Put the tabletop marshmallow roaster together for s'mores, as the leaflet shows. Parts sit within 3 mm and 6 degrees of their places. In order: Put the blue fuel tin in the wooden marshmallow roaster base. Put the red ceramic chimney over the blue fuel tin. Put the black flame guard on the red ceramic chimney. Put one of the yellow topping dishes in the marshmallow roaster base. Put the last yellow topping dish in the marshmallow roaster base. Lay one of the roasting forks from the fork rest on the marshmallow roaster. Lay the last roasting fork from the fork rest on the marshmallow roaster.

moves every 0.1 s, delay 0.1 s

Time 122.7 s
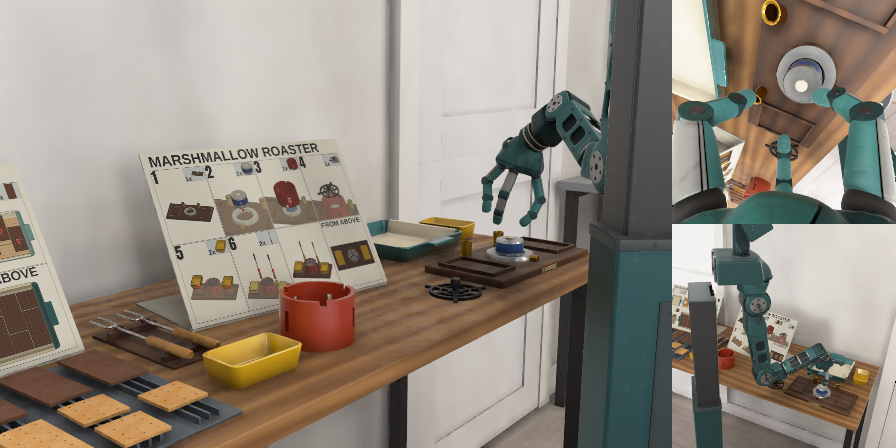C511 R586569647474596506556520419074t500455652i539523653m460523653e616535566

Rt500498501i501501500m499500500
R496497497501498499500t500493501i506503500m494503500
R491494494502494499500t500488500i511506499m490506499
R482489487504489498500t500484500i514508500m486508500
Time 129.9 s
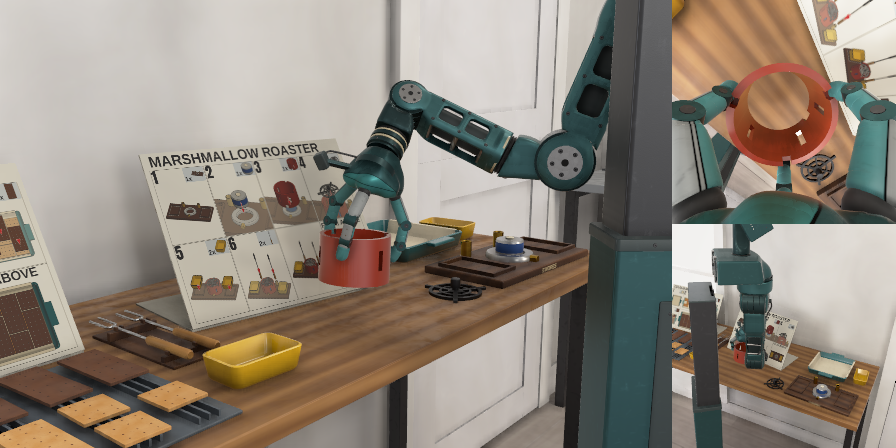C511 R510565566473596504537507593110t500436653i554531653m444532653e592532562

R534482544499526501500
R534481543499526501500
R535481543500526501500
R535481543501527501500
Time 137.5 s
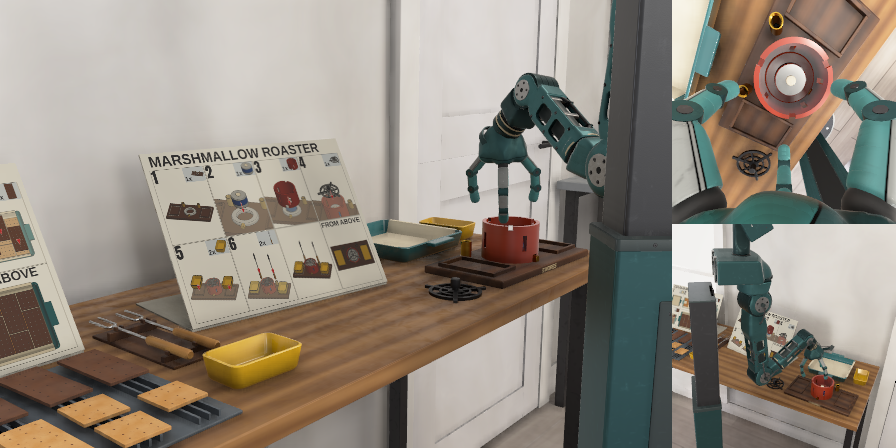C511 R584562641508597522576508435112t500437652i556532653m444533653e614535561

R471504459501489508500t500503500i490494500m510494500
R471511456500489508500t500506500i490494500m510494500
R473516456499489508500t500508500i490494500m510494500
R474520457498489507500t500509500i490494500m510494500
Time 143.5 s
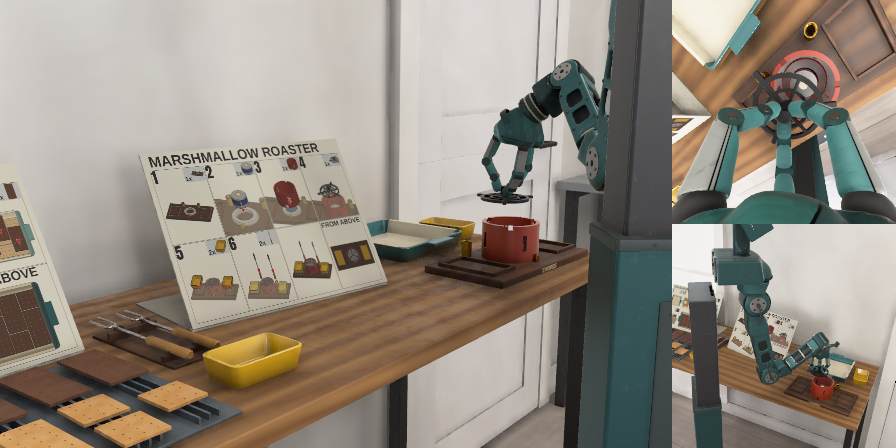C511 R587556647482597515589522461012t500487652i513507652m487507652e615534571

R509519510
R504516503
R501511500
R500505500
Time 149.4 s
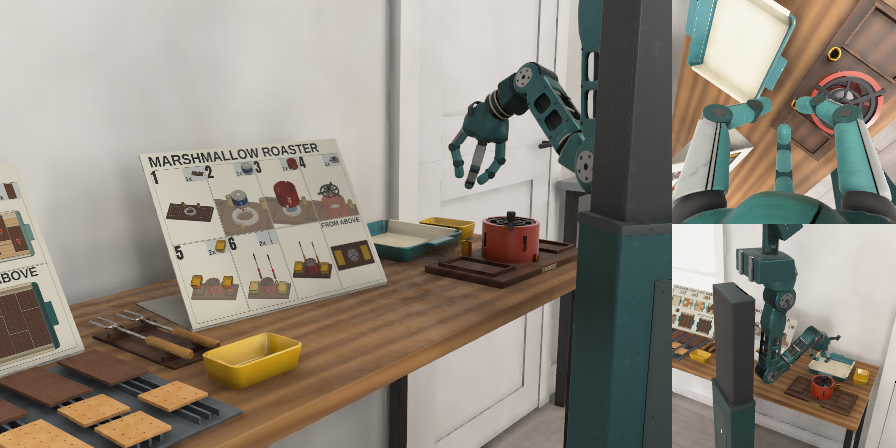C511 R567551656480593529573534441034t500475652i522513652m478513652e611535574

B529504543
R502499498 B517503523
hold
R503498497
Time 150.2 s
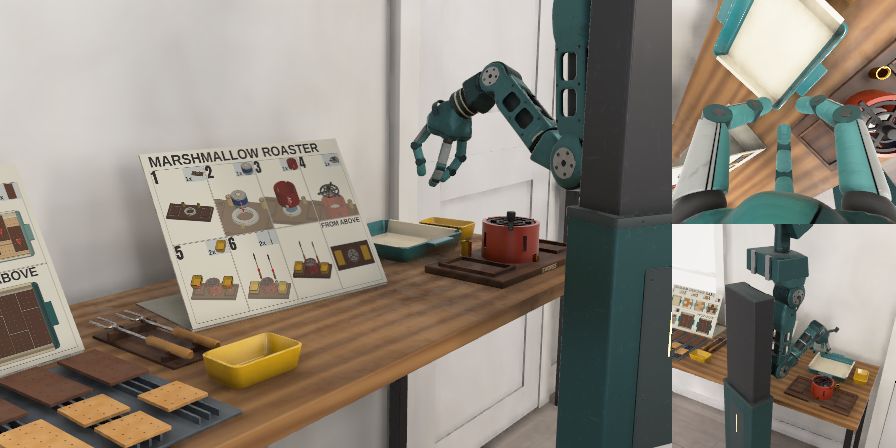C511 R552551661476593527580535451034t500475652i522513652m478513652e605535585

hold
hold
hold
R501503500501496498500 B500500500
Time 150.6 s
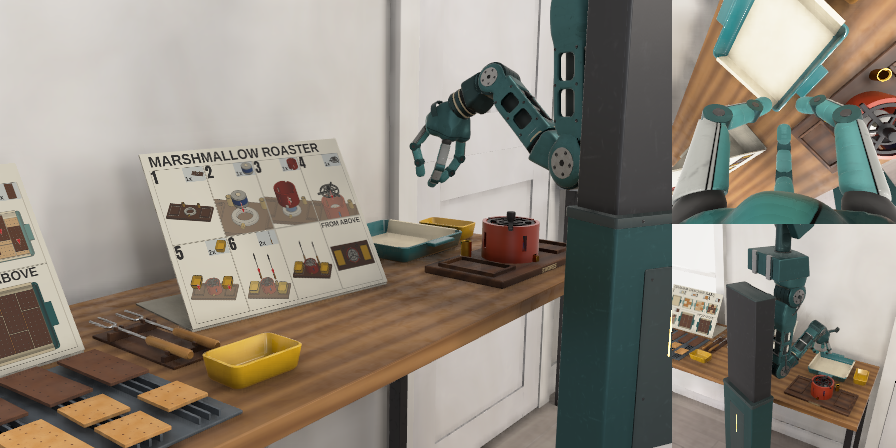C511 R552551661476593526580534451034t500475652i522513652m478513652e605535585

R501508502502492495500
R503515505504485491500
R504519506505479487500
R504522509508472485500
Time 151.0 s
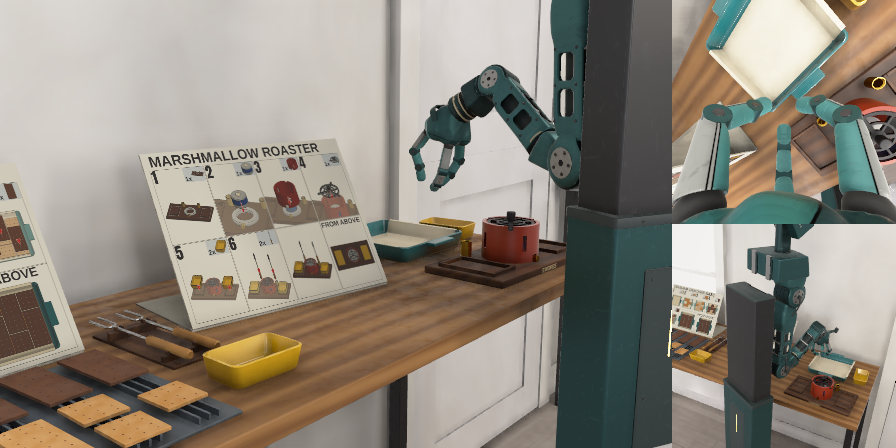C511 R552554662479594527587530462034t500475652i522513652m478513652e605535586

R504523511510468484500
R503521515511466485500
R502518518513465485500
R502514522514465486500
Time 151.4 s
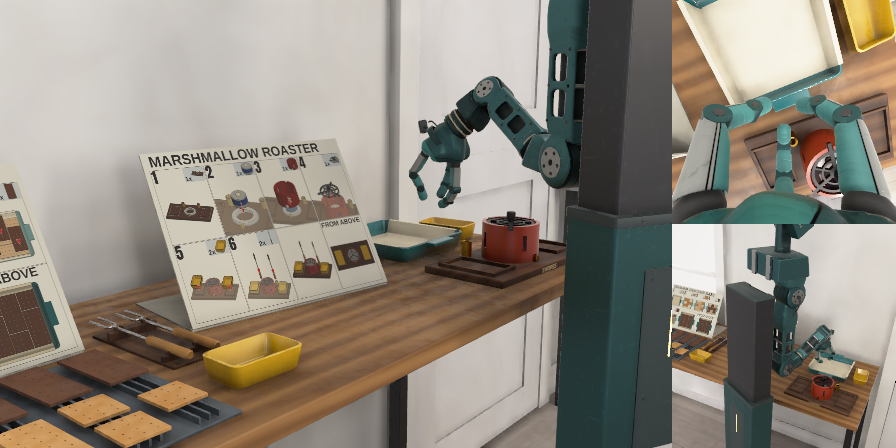C511 R554564666488594532599511506034t500475652i522513652m478513652e602535592

R502512524515465487500
R502509526516466487500
R502507528517466487500
R502505529517467486500
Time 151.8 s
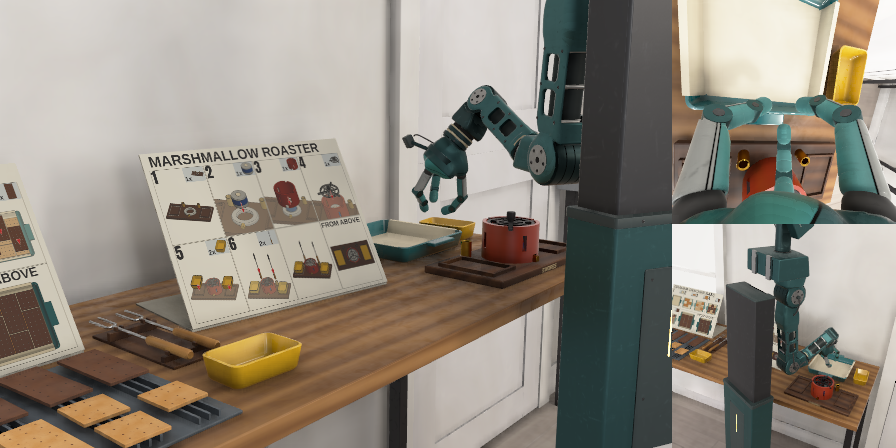C511 R555569677486588546584486552034t500475652i522513652m478513652e599535600

R503503530516467485500
R504501530516467484500
R505500530515467484500
R506499529514467483500
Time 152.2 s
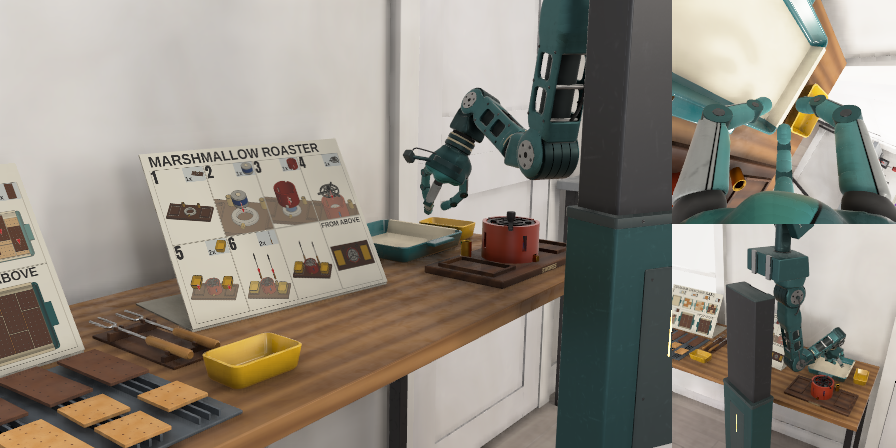C511 R556570689479579557545456578034t500475652i522513652m478513652e596534609

R506498528514467482500
R506497527513466482500
R507497525511466481500
R508496524509466481500
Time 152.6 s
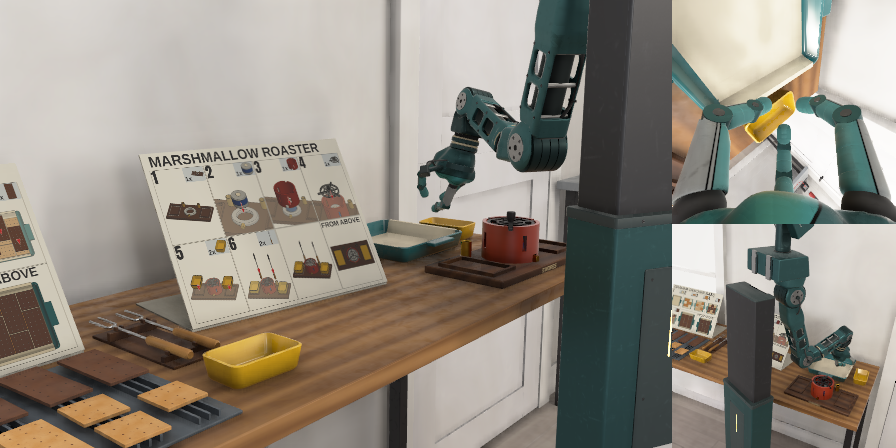C511 R559569701469574560494436576034t500475652i522513652m478513652e594532619

R507496522508466482500
R507497519507465483500
R507498516507465483500
R508499514506464483500
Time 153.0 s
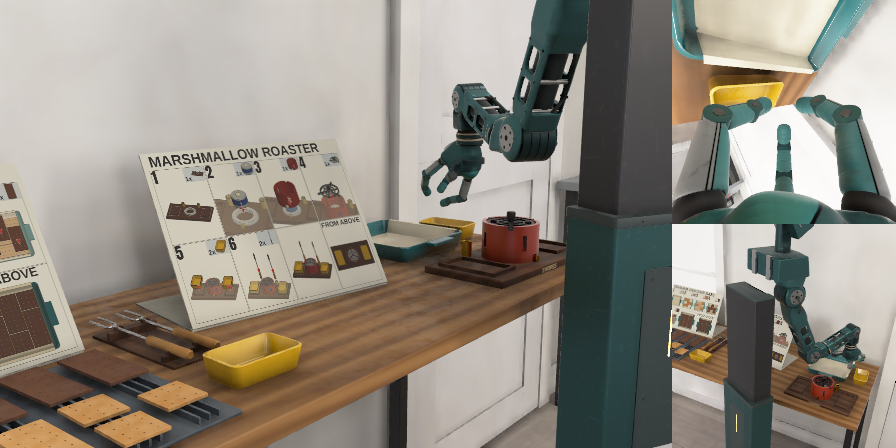C511 R562568710461576551444436553034t500475652i522513652m478513652e592528628

R507500513505464484500
R507501512504463486500
R507502510504463487500
R508504509505462488500
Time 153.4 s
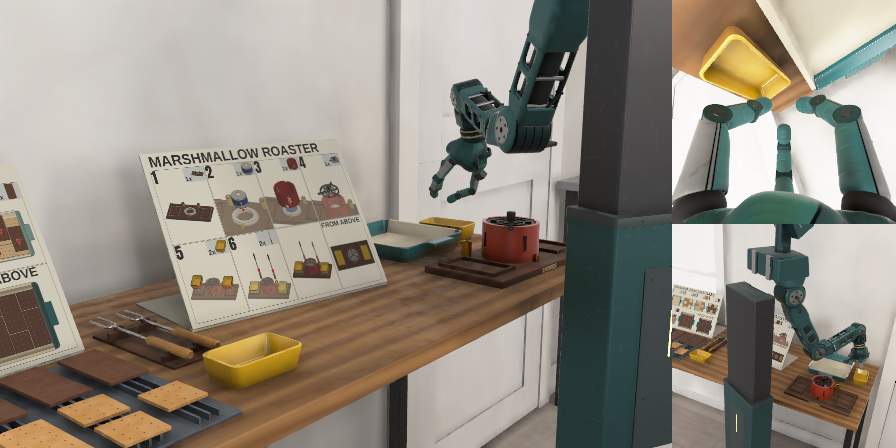C511 R565568715456583534414450510034t500475652i522513652m478513652e591525634

R508505509505462488500
R508506510506462489500
R508507510507463489500
R509509511508465490500
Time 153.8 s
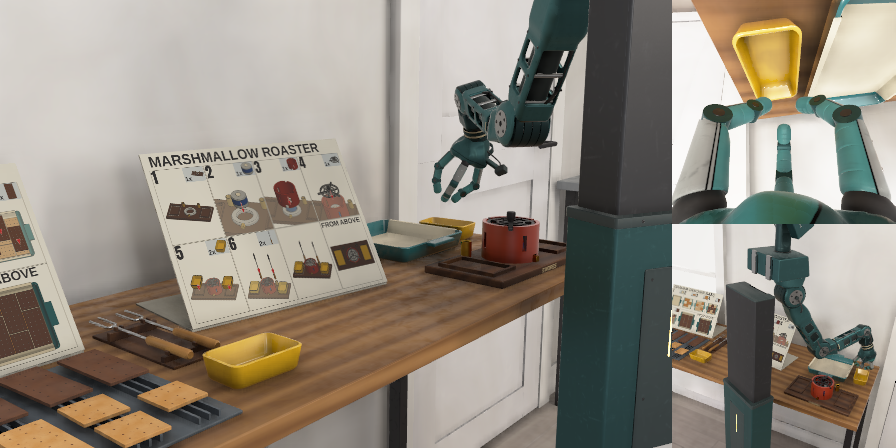C511 R568570719456589515416466459034t500475652i522513652m478513652e592522639

R510511512509468491500
R509514510508475493500
R507514507506482494500
R504513504504490497500
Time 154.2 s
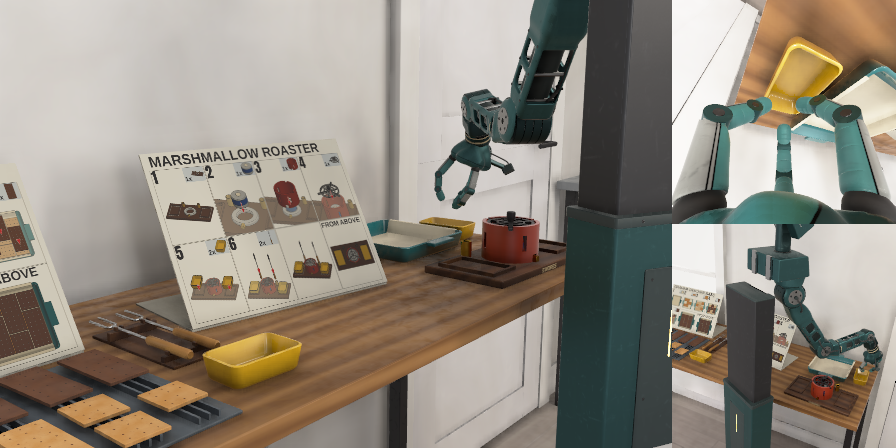C511 R572575723463593507440482422034t500475652i522513652m478513652e593521641

R501510502502496499500
R500506500
hold
hold
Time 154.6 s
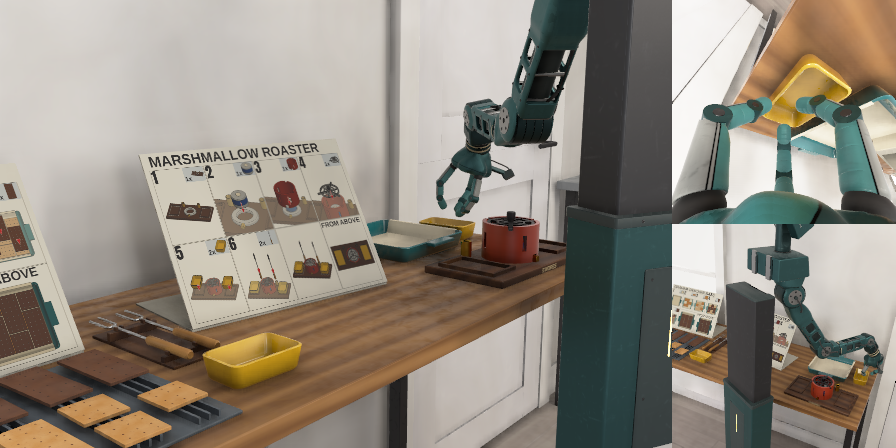C511 R573580724465594506447486416034t500475652i522513652m478513652e594521641

hold
R500503500
R500507500500501500500
R500512500500502500500
R500515500500503500500
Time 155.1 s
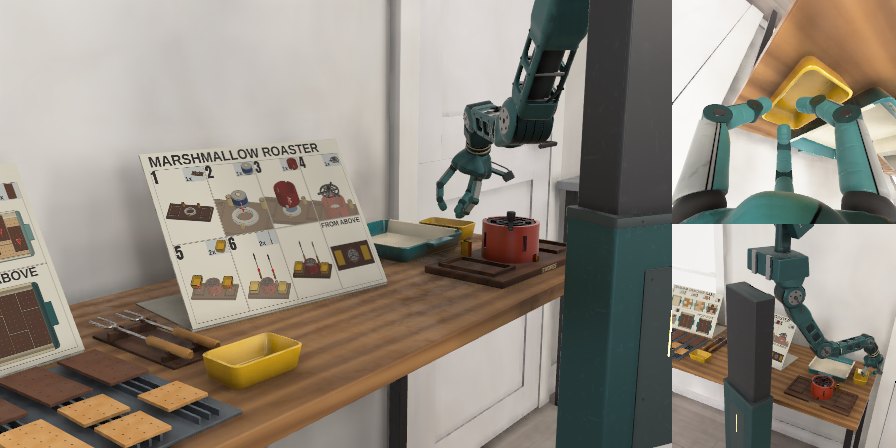C511 R573581724465594507447486417034t500475652i522513652m478513652e594521641

R500516500500503500500
R500515500500503500500
R500511500
R500506500
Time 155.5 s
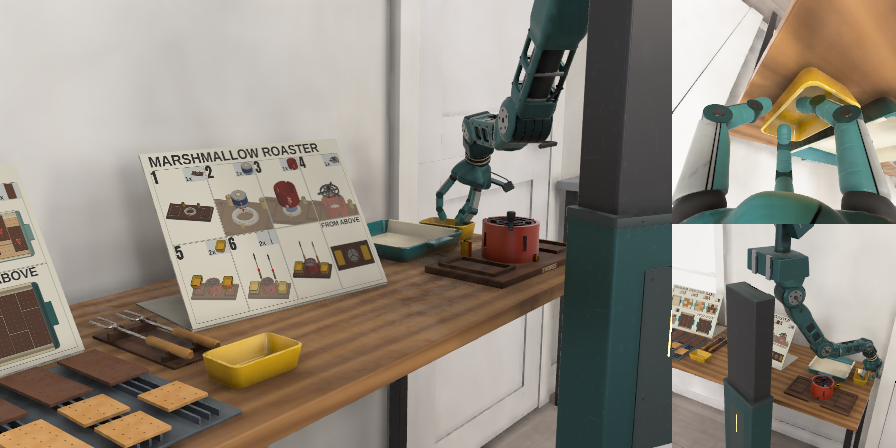C511 R573587724465593508443486419034t500475652i522513652m478513652e594521641

hold
hold
hold
Rt500505500i496498500m504498500
hold
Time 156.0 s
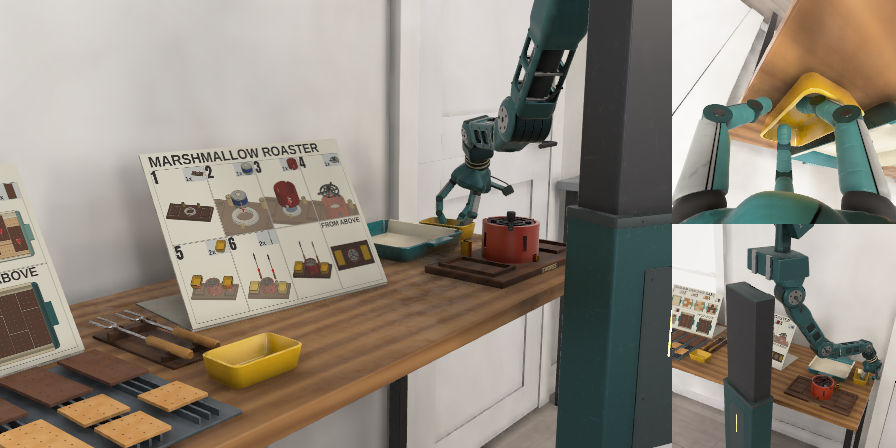C511 R573589724466594508443486419033t500475652i522512652m478512652e593521641

Rt500505500i496498500m504498500
Rt500505500i496498500m504498500
Rt500505500i496498500m504498500
Rt500505500i496498500m504497500
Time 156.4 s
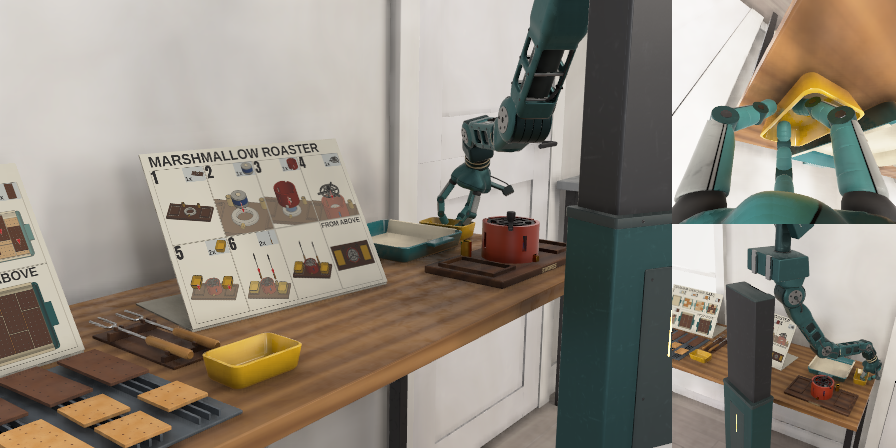C511 R573589724466594508443486419021t500482652i517510652m483510653e593521641

Rt500505500i496498500m504497500
Rt500499500i496498500m504497500
R500500500t500499500i496497500m505497500
Ri496497500m505497500
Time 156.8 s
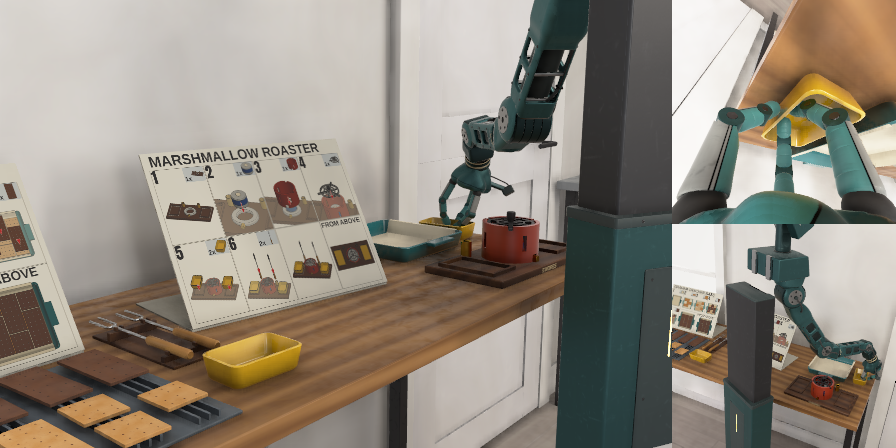C511 R573589724466594508443486419012t500485653i512507653m488507653e593521641

Ri495497500m505497500
Ri495497500m505497500
Ri495497500m505497500
Rt500504499i495497497m505497497
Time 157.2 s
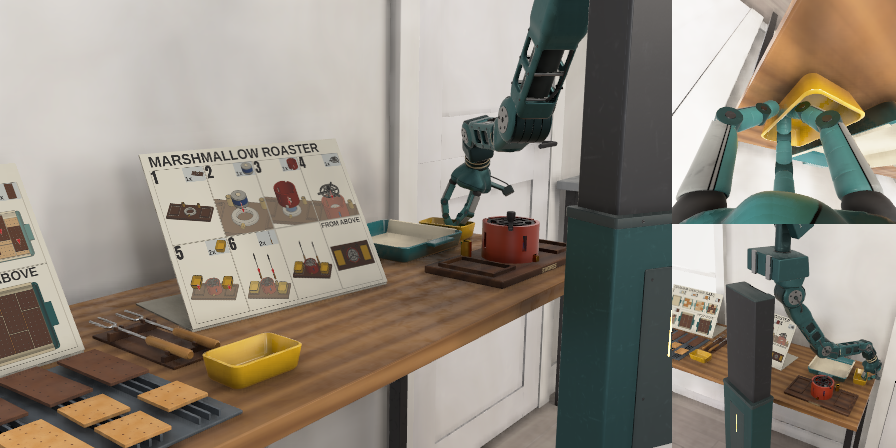C511 R573589724466594508443486419005t500484653i508504653m493504654e593521641

Rt500512494i486492489m515491489
Rt500521488i475485478m526485478
Rt500525483i469482471m531482470
Rt500524485i470483473
Rm530482472
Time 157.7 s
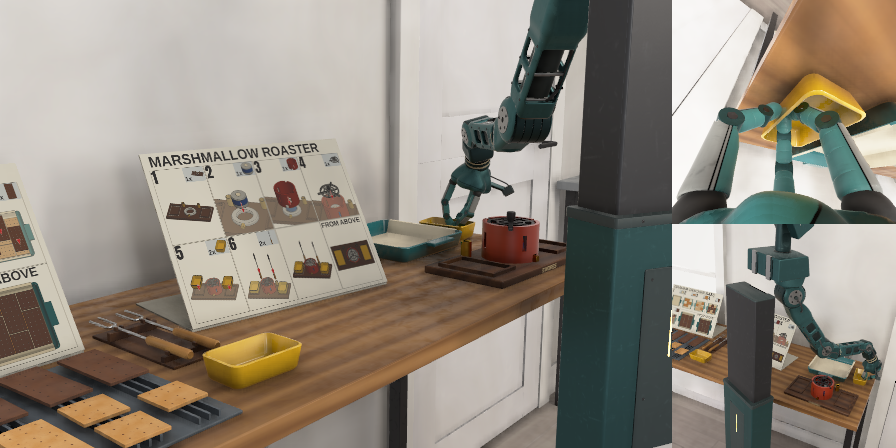C511 R573589724466594508443486419000t500488651i506503651m495503652e593521641

hold
hold
R500496500
R500491500
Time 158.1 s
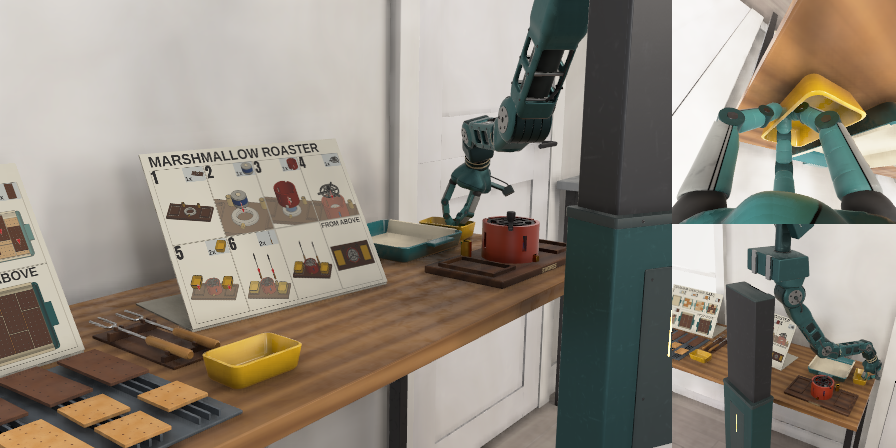C511 R573589724466594508443486419000t500489651i506503651m495503652e593521641

R502483499
R504477497500501499500
R511474493501501498500
R519473488501502498500
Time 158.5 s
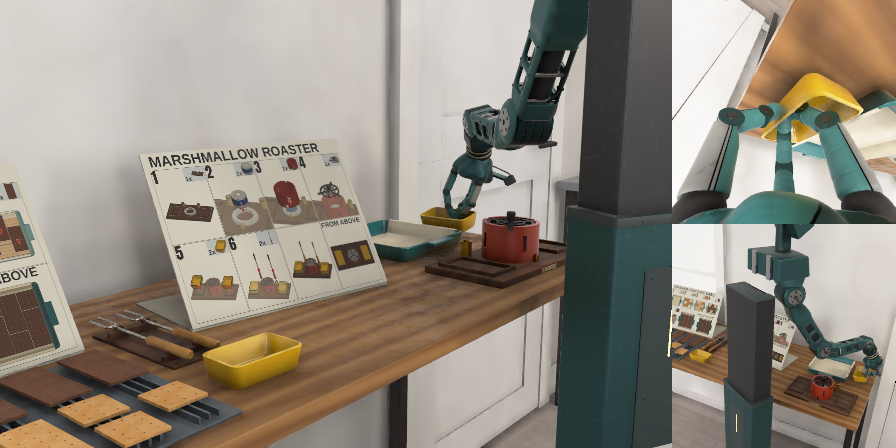C511 R575581724467594509442487420000t500489651i506503651m495503652e594522640

R529475482501503497500
R535478477501503497500
R539483473501503497500
R540485471500504499500
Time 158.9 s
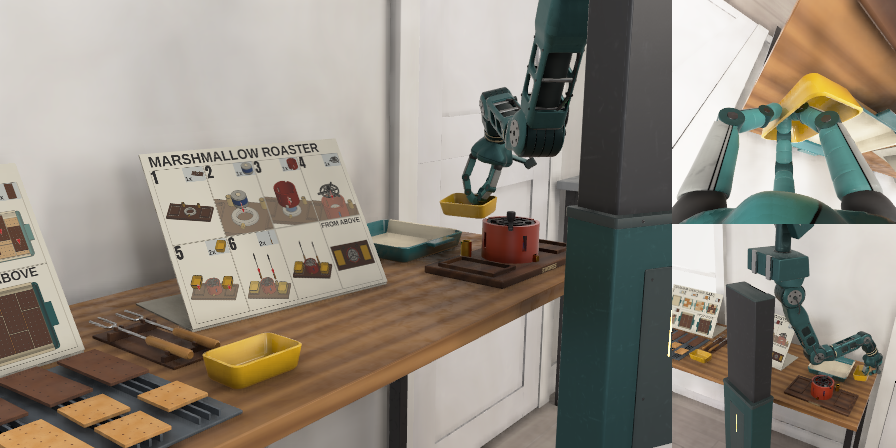C511 R587572716471595513438491422000t500489651i506503651m495503652e597527632

R541489468499504500500
R540493467497503502500
R538499464496502503500
R535502462494501505500
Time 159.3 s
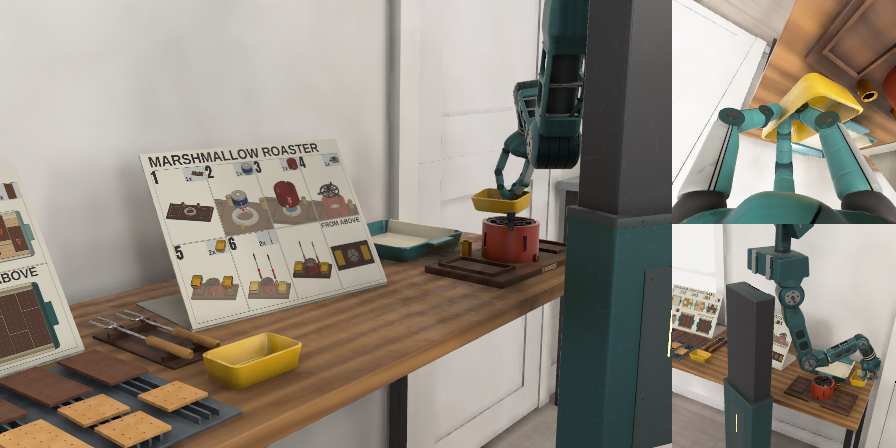C511 R604568703471595513434490425000t500489651i506503651m495503652e603531621

R530506459493501507500
R525508459493501508500
R519513463494500508500
R514516470495500506500
